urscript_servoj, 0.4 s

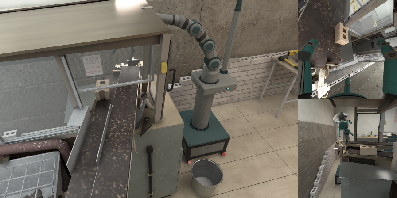R joints 97 24 5 51 44 60 8, 52 -790 1301, 53 -66 -53, -53 -75 39, 184, tips 0 -106 179, 91 53 178, -92 53 179. Camera 1451 -902 1965, -76 18 -62, 24 97 -2
servoj([1.6843, 0.4221, 0.0862, 0.8928, 0.7679, 1.0499, 0.1452])
rq_move(0)
set_thumb([0.000, -0.106, 0.179])
set_index([0.091, 0.053, 0.178])
set_middle([-0.092, 0.053, 0.179])

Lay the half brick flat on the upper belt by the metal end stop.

servoj([1.6085, 0.6180, 0.0549, 0.7104, 0.8114, 0.9946, 0.1749])
set_middle([-0.092, 0.053, 0.178])
